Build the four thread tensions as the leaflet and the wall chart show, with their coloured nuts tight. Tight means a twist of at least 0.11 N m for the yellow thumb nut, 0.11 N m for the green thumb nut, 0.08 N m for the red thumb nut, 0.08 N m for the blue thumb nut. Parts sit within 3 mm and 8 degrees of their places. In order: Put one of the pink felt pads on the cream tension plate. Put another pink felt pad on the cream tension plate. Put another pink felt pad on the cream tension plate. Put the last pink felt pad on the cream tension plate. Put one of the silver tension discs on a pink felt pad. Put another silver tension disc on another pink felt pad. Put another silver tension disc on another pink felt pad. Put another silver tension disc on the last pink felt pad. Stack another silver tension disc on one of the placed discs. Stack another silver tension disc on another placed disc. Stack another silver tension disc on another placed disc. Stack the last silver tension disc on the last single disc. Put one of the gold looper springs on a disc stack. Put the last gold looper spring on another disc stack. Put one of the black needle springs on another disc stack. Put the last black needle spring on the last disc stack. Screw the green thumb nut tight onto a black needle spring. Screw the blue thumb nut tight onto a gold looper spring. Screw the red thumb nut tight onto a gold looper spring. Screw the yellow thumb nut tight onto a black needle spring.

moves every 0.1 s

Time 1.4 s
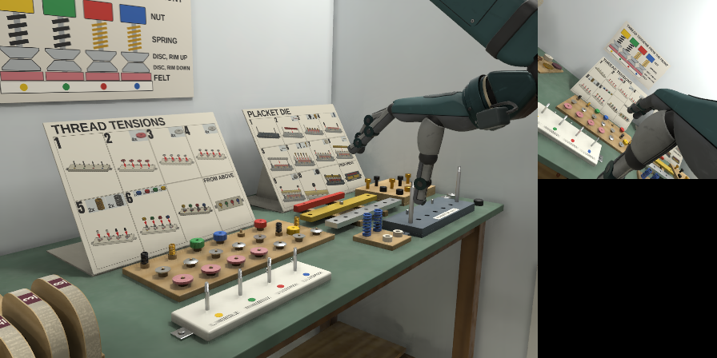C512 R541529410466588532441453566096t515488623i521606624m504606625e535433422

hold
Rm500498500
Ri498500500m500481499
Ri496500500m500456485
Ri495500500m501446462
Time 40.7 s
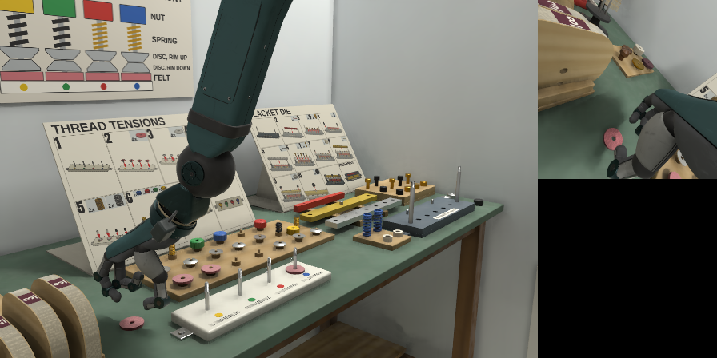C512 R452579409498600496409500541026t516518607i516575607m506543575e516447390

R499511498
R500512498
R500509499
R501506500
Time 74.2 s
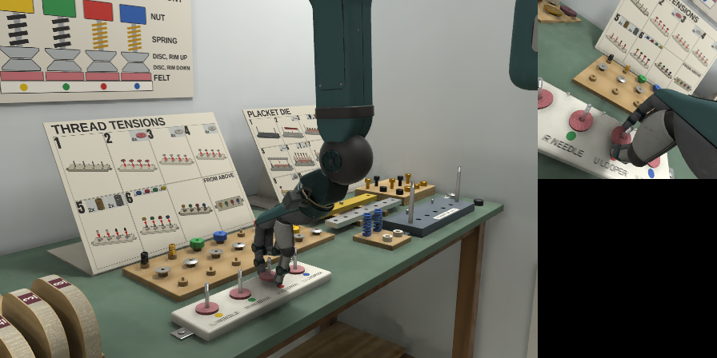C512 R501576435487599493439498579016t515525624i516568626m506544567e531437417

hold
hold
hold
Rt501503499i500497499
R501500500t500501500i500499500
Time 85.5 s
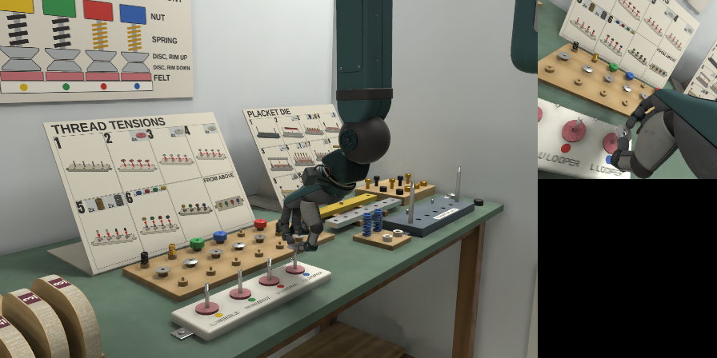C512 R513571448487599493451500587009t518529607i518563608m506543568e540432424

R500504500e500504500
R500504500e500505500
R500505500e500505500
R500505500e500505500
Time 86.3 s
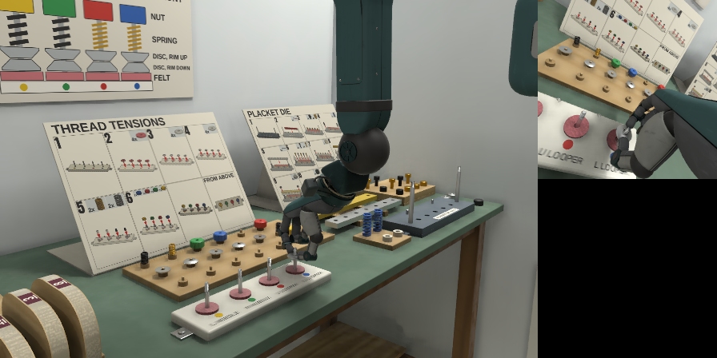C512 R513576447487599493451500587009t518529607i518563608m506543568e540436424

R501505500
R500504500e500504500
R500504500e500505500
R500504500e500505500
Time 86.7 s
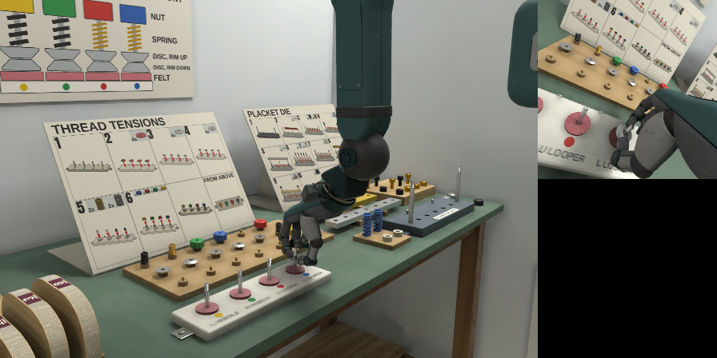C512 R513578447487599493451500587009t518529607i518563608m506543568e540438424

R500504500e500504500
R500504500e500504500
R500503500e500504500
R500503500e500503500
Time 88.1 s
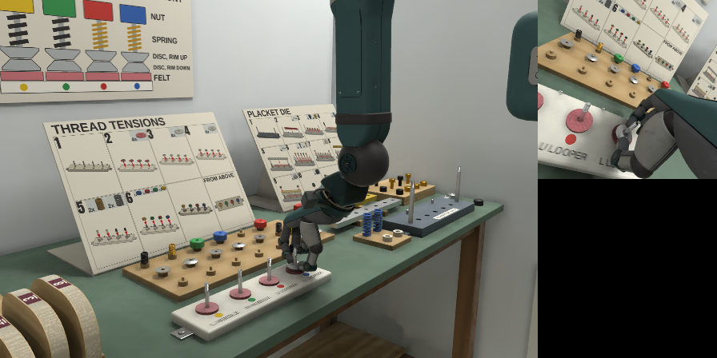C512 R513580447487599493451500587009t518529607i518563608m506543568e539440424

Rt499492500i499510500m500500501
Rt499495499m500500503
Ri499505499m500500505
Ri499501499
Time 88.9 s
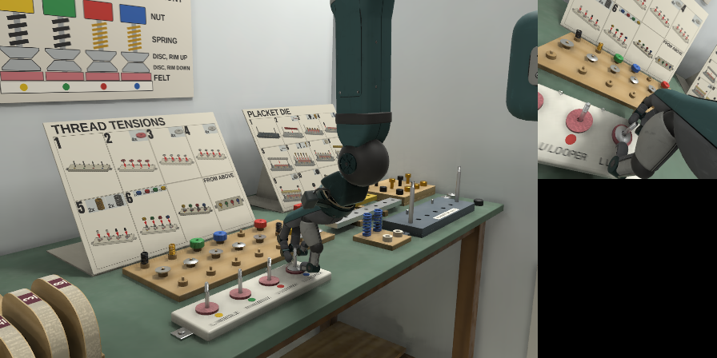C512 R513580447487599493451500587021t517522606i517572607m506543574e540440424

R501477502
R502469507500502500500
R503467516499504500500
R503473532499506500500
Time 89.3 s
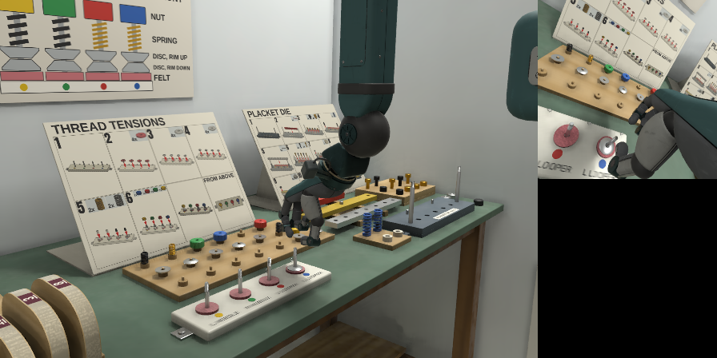C512 R513567451487599493454500589021t517522606i517572607m506543574e543428423

R504481544499508500500
R505487551499509500500
R507490554500508500500
R510495553500508500500
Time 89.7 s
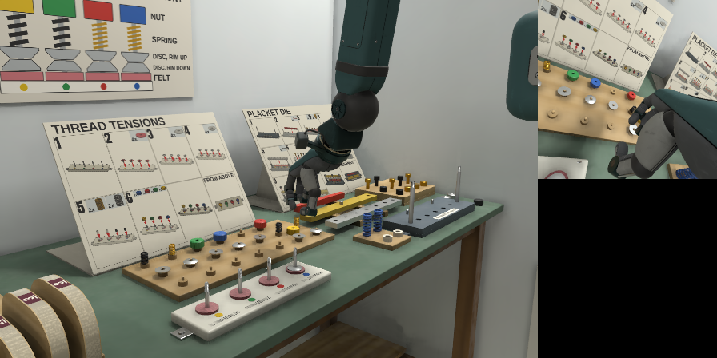C512 R515561471486599493465501593021t517522606i517572607m506543574e551425426

R513501551500508500500
R517507548501507500500
R520513543501506500500
R521520538502506500500
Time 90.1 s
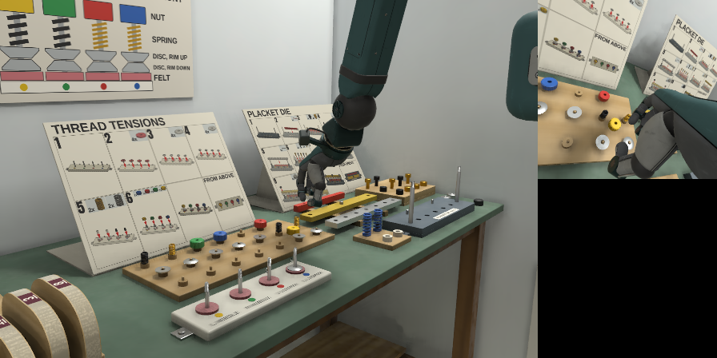C512 R520563490485599495474501596021t517522606i517572607m506543574e557432433

R519524530502504500500
R513526518501502499500
R507521509
R504511503501501500500
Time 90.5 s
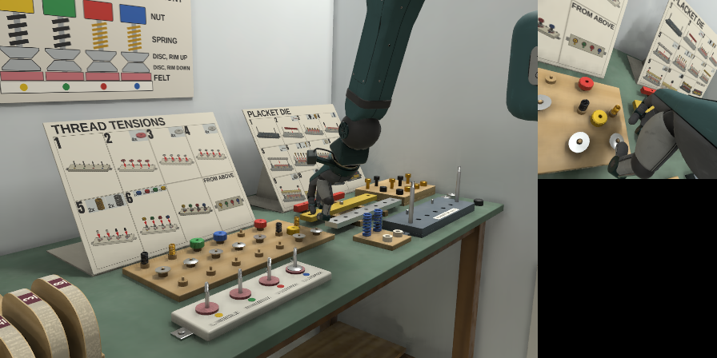C512 R527574501486599496479501598021t517522606i517572607m506543574e560444438

hold
hold
hold
R500506500
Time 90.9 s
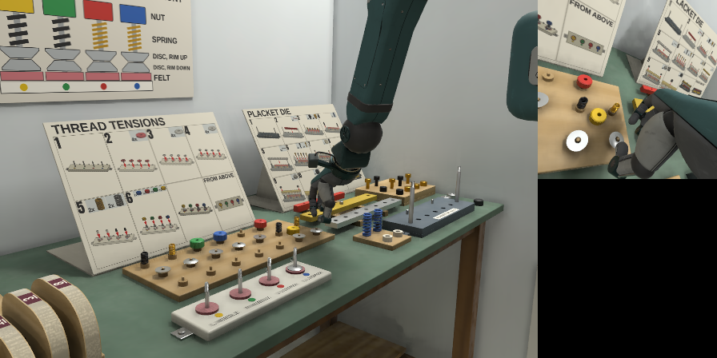C512 R527574501486599497479500598021t517522606i517572607m506543574e560444438

R501512500
R501513500
R500510500
R500509500
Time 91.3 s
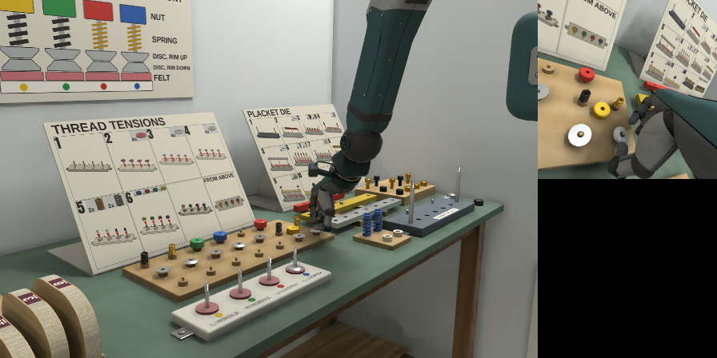C512 R528579501486599497479500598021t517522606i517572607m506543574e560449439

R500507501
hold
hold
hold
hold
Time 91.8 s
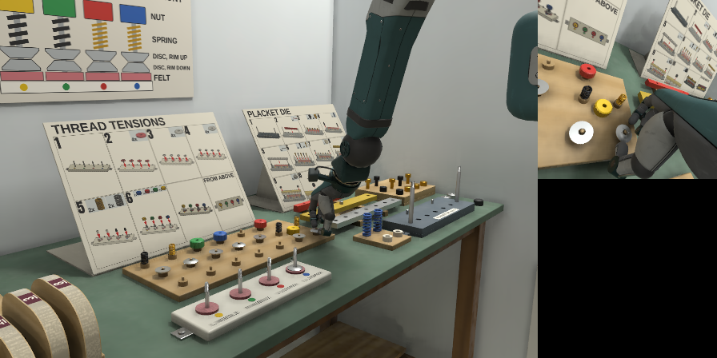C512 R528581501486599497479500598021t517522606i517572607m506543574e560451439

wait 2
R500500500500501501500
R499501500
R499501500500501501500
hold
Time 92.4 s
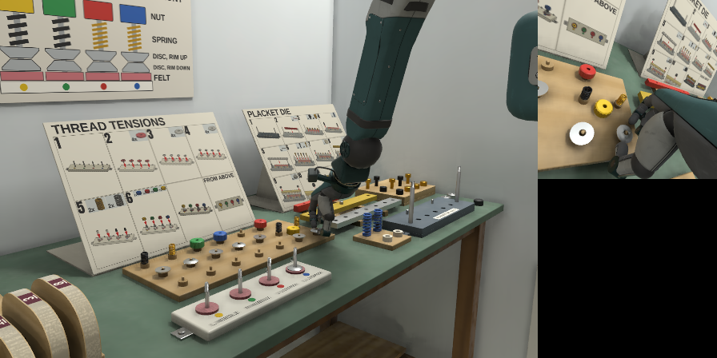C512 R527581501484599497481500598021t517522606i517572607m506543574e560451439

hold
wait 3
Rt500505500i500495500
hold
Ri500495500
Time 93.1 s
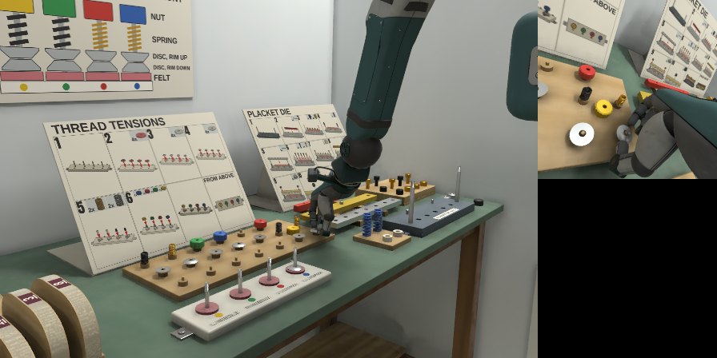C512 R527581501484599497481500598016t517525606i517569607m506543574e560451439

Ri500495500
Ri500495500
Rt501501500i501495500
Rt501503500i500499500
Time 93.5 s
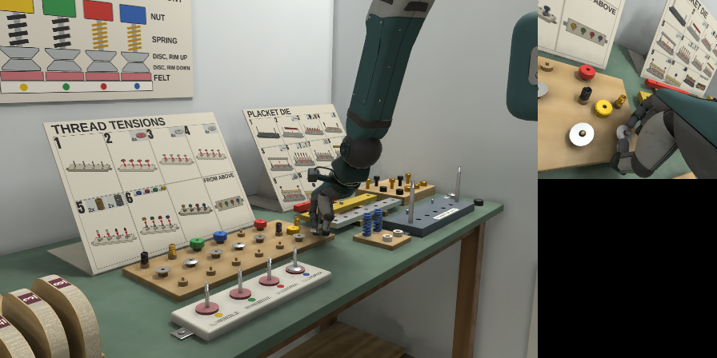C512 R527581501484599497481500598012t517527606i518564608m506543574e560451439

Rt500501499i500499499
Rm500500497
Rt500502499i501497499
Rm500500497
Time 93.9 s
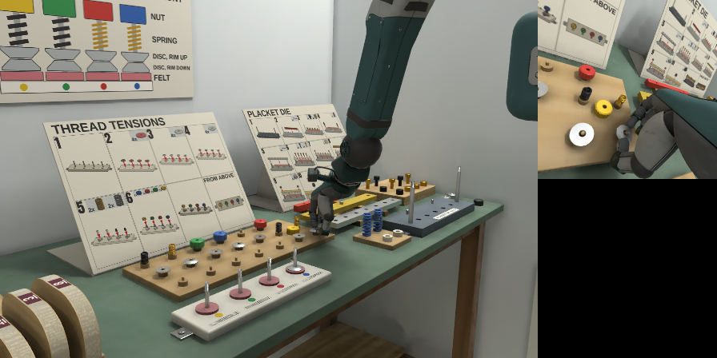C512 R527581501484599497481500598011t517528606i518564607m506543572e560451439

Rm500500497
Rm500500497
hold
Rt499501499
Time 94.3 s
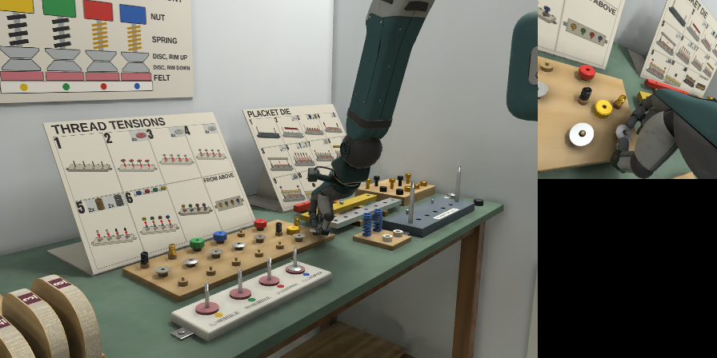C512 R527581501484599497481500598010t518528606i518564607m506543568e560451439

R500498500
R500493500e500493500
R500487500e500487500
R500486500e500486500
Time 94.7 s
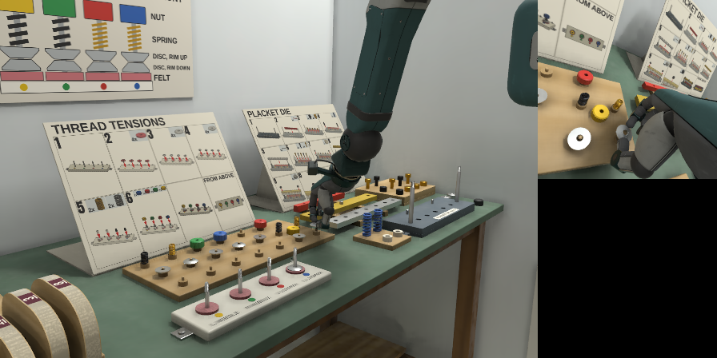C512 R527577501484599497481499598010t517528606i518564608m506543568e560448439

R500492500
R500498500
hold
hold
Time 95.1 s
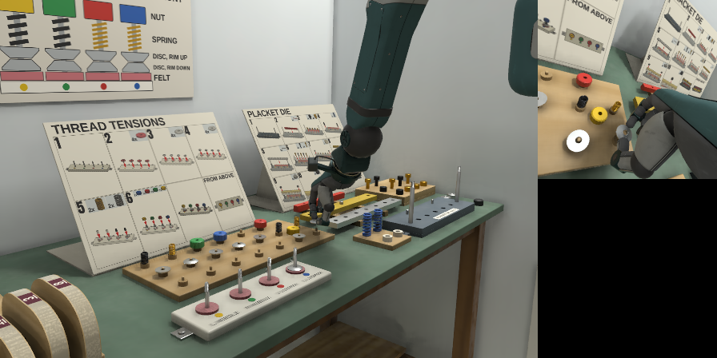C512 R527576501484599497481500598010t517528606i518564608m506543568e560446439

R494495492499498500500
R488489483498497499500
R482484474498495499500
R479481467498493499500
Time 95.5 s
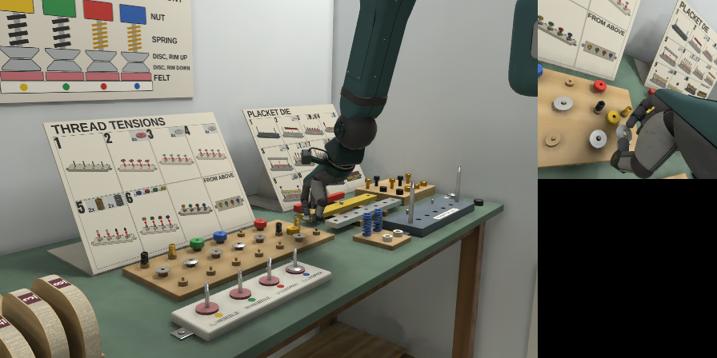C512 R523572494485599495476502597010t517528606i518564608m506543568e557440437

R478482462498492499500
R478483458499492499500
R479485454499491499500
R480488452499491500500
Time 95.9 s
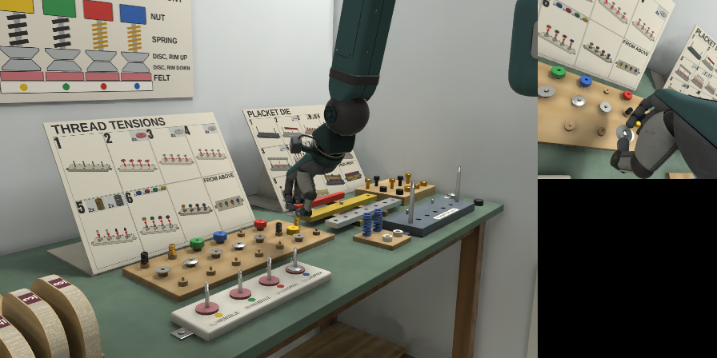C512 R514565477488599492465503594010t517528606i518564608m506543568e550429430

R481492451500491500500
R482496451500491500500
R482503450500490501500
R483509449501490501500
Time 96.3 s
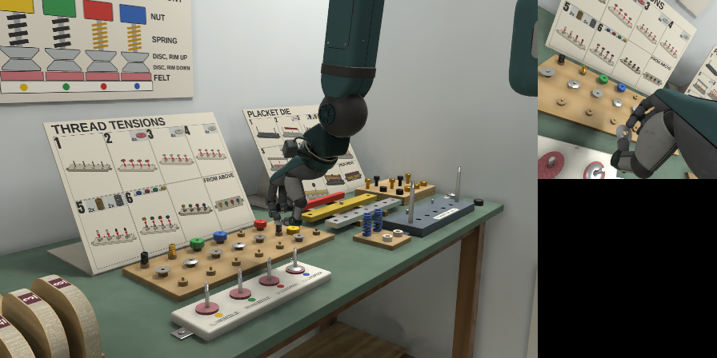C512 R506564454489599491450502587010t517528606i518564608m506543568e542425422

R485513452501490501500
R487514457501491501500
R490512466500493501500
R493509476500495501500
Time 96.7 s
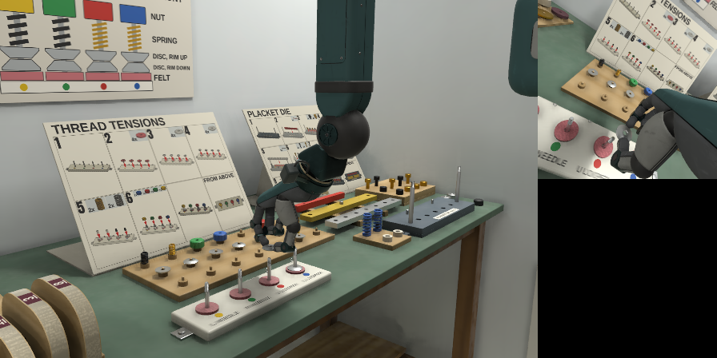C512 R501569438489599491440500580010t517528606i518564608m506543568e534429416

R496505487
hold
hold
hold
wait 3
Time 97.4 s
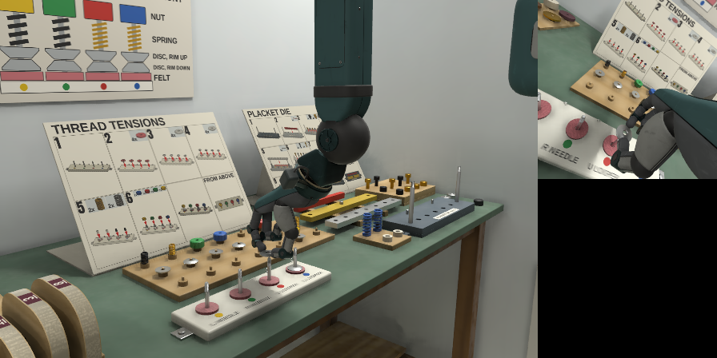C512 R501570435488599491439500580010t517528606i518564608m506543568e532430415

R501501501
R502502501
hold
hold
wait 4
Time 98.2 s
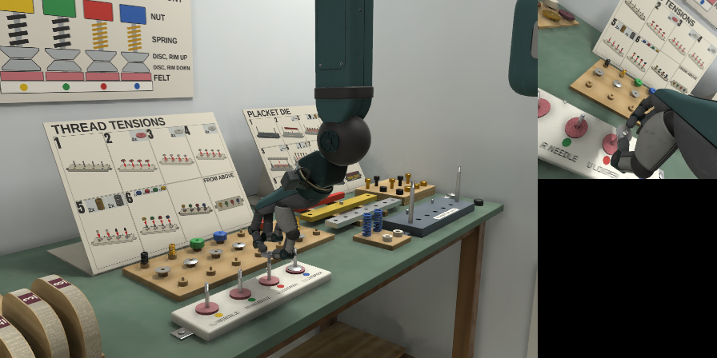C512 R501570436488599491440500580010t517528606i518564608m506543568e532431415

R500500500500501501500
R501500500499502501500
hold
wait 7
R500501500
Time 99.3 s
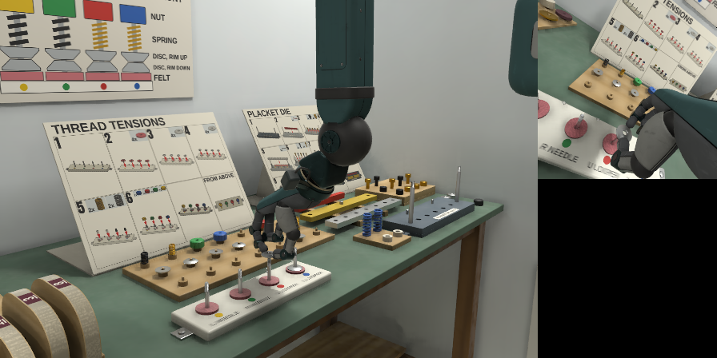C512 R501570436487599491441500581010t517528606i518564608m506543568e532431416

R500502500
R500502500
R500503500e500503500
R500503500
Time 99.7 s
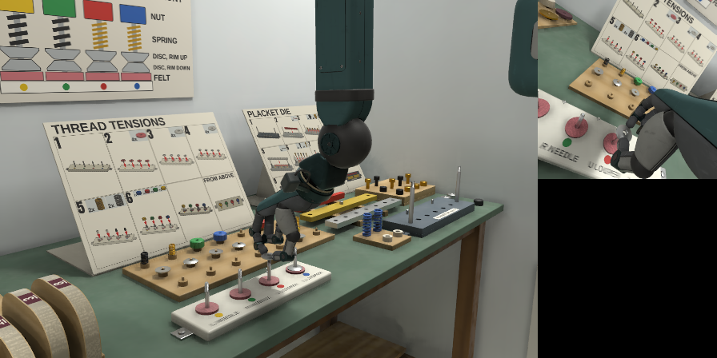C512 R501571436487599491441500581010t517528606i518564608m506543568e532432416

R500504500e501504500
R500504500
R500504500
R500504501e500504500
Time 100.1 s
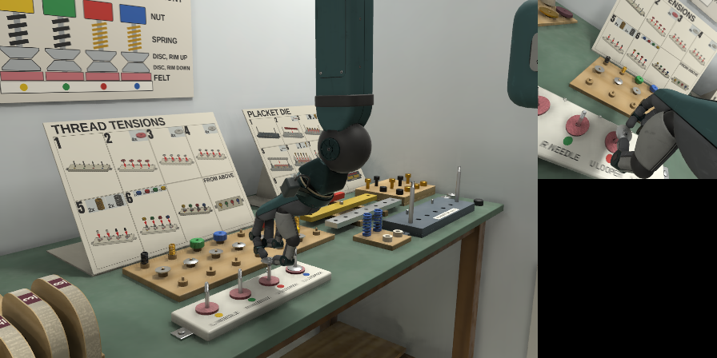C512 R501573436487599490441500581010t517528606i518564608m506543568e532434416

R501505500
R500505500e500505500
R500504500e500505500
R500505500e500506500
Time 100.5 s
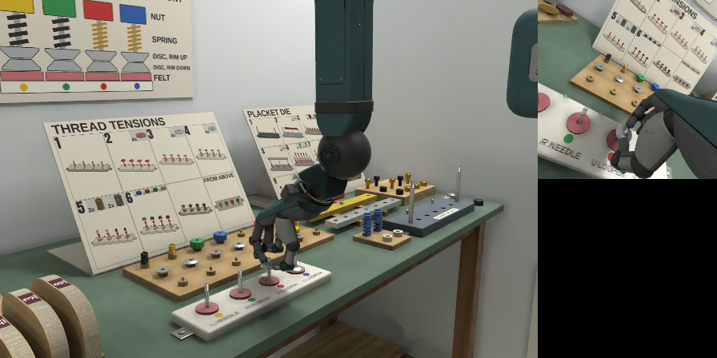C512 R501575436487599491441500581010t517528606i518564608m506543568e532436416

R500505500e500505500
R500505500e500505500
R500505500e500505500
R500504500e500505500
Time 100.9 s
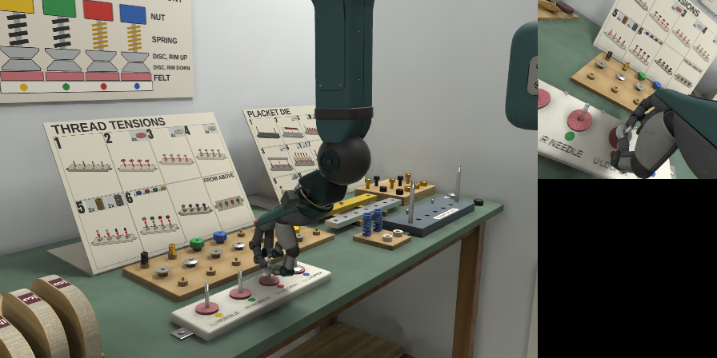C512 R501578436487599491441500581010t517528606i518564608m506543568e532438416

R500504500e500504500
R500503500e500504500
R500503500e500504500
R500503500e501503500
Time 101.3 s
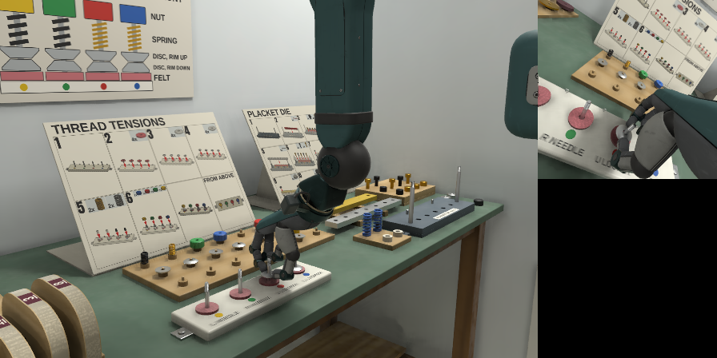C512 R501579436487599491441500581010t517528606i518564608m506543568e532440416

R501503500
hold
R500501500
hold
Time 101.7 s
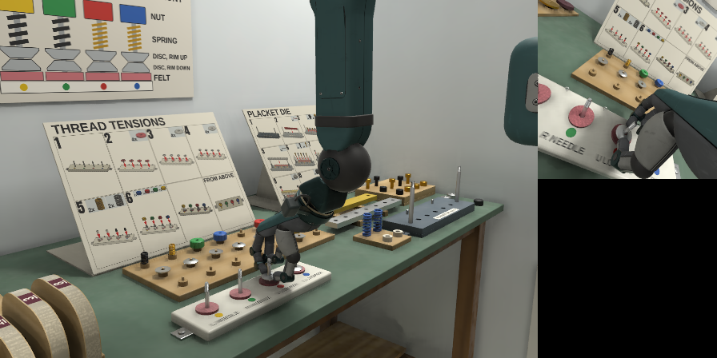C512 R501580436487599491441500581010t517528606i518564608m506543568e532441416

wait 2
Rt500501500i500499500
Rt500501500i500499500
Rt500498500i500502500
Rt500495500i500504499
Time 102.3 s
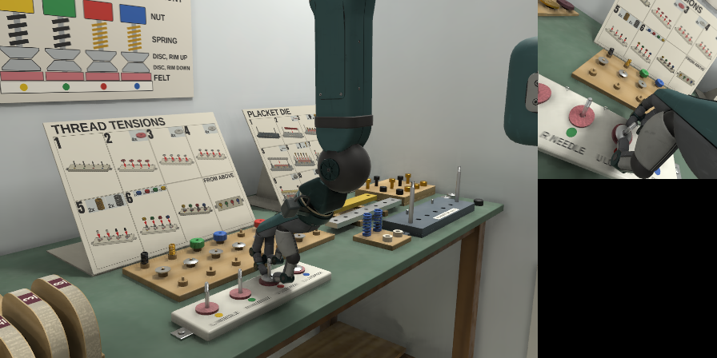C512 R501580436487599491441500581011t517528606i518565608m506543568e532441416

Rt499492501i499509500m500500501
Rt499495500i499507500m500500504
Ri499504500m500500505
hold
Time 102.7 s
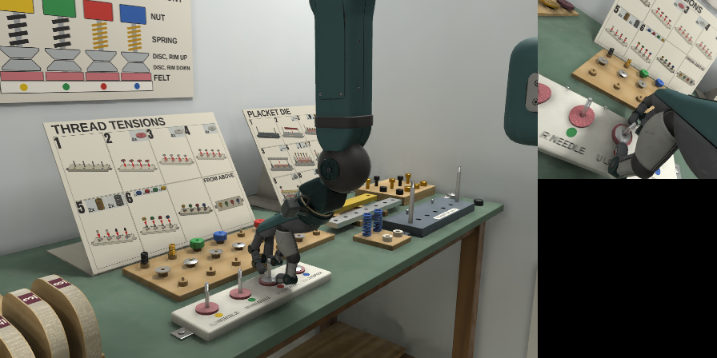C512 R501580436487599491441500581021t516522607i517572608m506543572e532441416

Rm500500502
hold
R500496500m500500501
R501487500
R500477501
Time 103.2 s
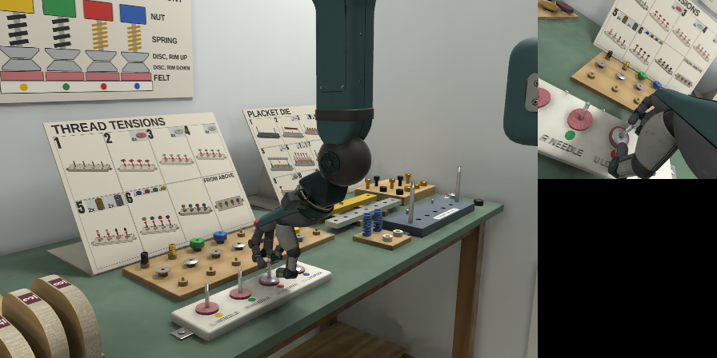C512 R501576436487599491441500581021t516522606i517572608m506543574e533438415

R497468506500501500500
R493468516500502500500
R487477530499503499500
R482487541499504499500
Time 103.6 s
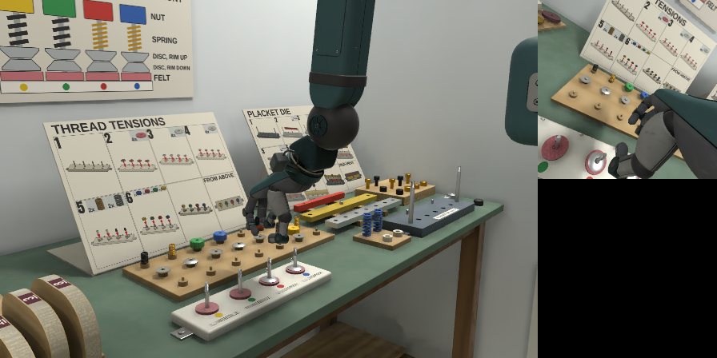C512 R497565445488599490444501583021t516522606i517572608m506543574e537428414

R481494545500504500500
R483500546500504500500
R485507546501504500500
R486512545501503500500
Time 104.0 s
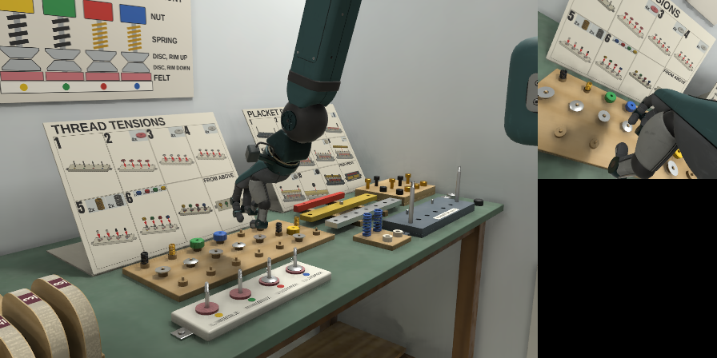C512 R490566464487599491449501586021t516522606i517572608m506543574e539433419

R487515542501502500500
R490517534501502500500
R495518522
R499515512
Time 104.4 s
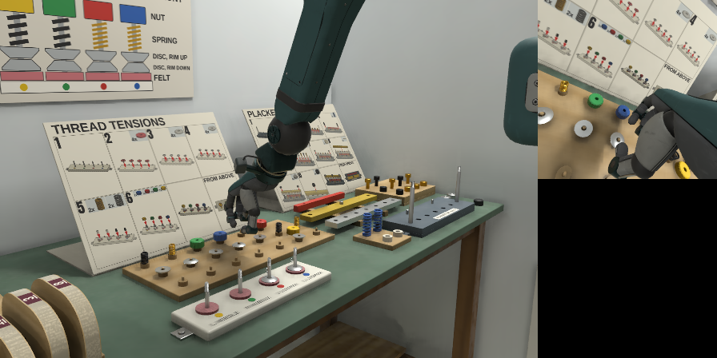C512 R486574477488599492451501587021t516522606i517572608m506543574e539445424

R500508505
R501502501501500501500
hold
hold
